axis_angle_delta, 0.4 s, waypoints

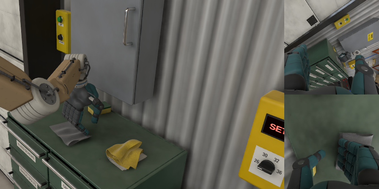R 559 -538 40, 12 -15 -98, -61 77 -19, 42, tips 0 -35 180, 43 33 183, 14 33 183, -14 33 183, -43 33 183. L 647 133 100, 42 -91 -3, -44 -23 87, 156, tips 0 96 180, 43 -93 184, 14 -93 184, -14 -93 184, -43 -93 184. Camera -474 -667 634, 91 -8 -40, -4 -99 9

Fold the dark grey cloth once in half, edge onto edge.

right position: -1.5 -1.2 0.1; gripper: 4.5; thumb: 0.0 -0.2 0.1; index: 0.0 0.0 0.0; middle: 0.0 0.0 0.0; ring: 0.0 0.0 0.0; little: 0.0 0.0 0.0
left position: -0.1 0.0 0.1; thumb: 0.0 0.0 0.0; index: 0.0 0.1 0.0; middle: 0.0 0.1 0.0; ring: 0.0 0.1 0.0; little: 0.0 0.1 0.0
